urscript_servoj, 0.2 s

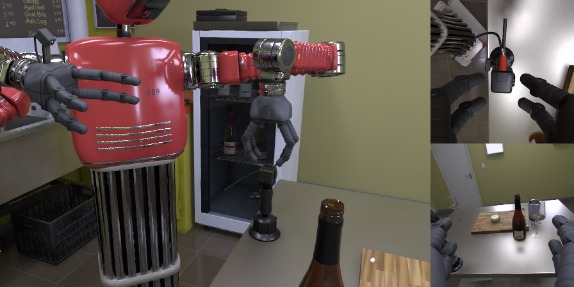R joints 44 44 -19 139 64 -62 116, 465 -93 383, 63 75 -22, 75 -66 -11, 126, tips 18 -74 147, 18 74 147, -18 74 147, -18 -74 147. L joints 104 65 -91 129 100 -94 -70, 374 270 209, 1 0 -100, 70 72 0, 45, tips 19 30 146, 18 -31 146, -18 -30 146, -18 30 146. Torso joints 507. Camera 1078 -145 505, -88 35 -31, 37 93 1
servoj([0.7724, 0.7760, -0.3280, 2.4259, 1.1215, -1.0769, 2.0176]) # right
rq_move(0) # right
set_thumb([0.018, -0.074, 0.147]) # right
set_index([0.018, 0.074, 0.147]) # right
set_middle([-0.018, 0.074, 0.147]) # right
set_ring([-0.018, -0.074, 0.147]) # right
servoj([1.8149, 1.1339, -1.5864, 2.2432, 1.7478, -1.6464, -1.2264]) # left
rq_move(164) # left
set_thumb([0.019, 0.030, 0.146]) # left
set_index([0.018, -0.031, 0.146]) # left
set_middle([-0.018, -0.030, 0.146]) # left
set_ring([-0.018, 0.030, 0.146]) # left
set_torso([0.507])

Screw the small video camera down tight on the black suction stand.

servoj([0.7771, 0.7760, -0.3271, 2.4257, 1.1243, -1.0797, 2.0196]) # right
servoj([1.9439, 1.1252, -1.5487, 2.2384, 1.8021, -1.7011, -1.0699]) # left
rq_move(117) # left
set_thumb([0.019, 0.043, 0.147]) # left
set_index([0.018, -0.043, 0.147]) # left
set_middle([-0.018, -0.044, 0.147]) # left
set_ring([-0.018, 0.043, 0.147]) # left
set_torso([0.505])
